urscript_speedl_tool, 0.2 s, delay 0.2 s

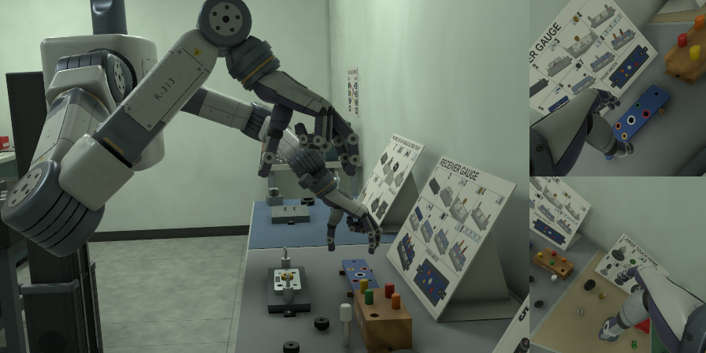R 53 120 784, 0 100 0, 100 0 -2, 96, tips 15 -12 123, 23 106 124, 6 106 125, -10 40 66, -21 39 59. L 183 385 1270, -1 100 0, -96 0 26, 77, tips 15 -1 124, 24 -92 126, 7 -93 125, -10 -40 66, -22 -40 59. Base. Camera 475, -1 16 99, 100 5 0

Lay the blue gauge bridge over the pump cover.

speedl(in_tool([0.000, 0.000, 0.000, 0.00, 0.00, 0.00]), a=5) # right
rq_move(0) # right
set_thumb([0.000, 0.000, 0.000]) # right
set_index([0.000, 0.000, 0.000]) # right
set_middle([0.000, 0.000, 0.000]) # right
set_ring([0.000, 0.000, 0.000]) # right
set_little([0.000, 0.000, 0.000]) # right
speedl(in_tool([0.001, -0.007, 0.054, 0.01, 0.00, -0.30]), a=5) # left
rq_move(52) # left
set_thumb([0.000, 0.000, 0.000]) # left
set_index([0.000, 0.000, 0.000]) # left
set_middle([0.000, 0.000, 0.000]) # left
set_ring([0.000, 0.000, 0.000]) # left
set_little([0.000, 0.000, 0.000]) # left
set_base([0.000, 0.000, 0.00])
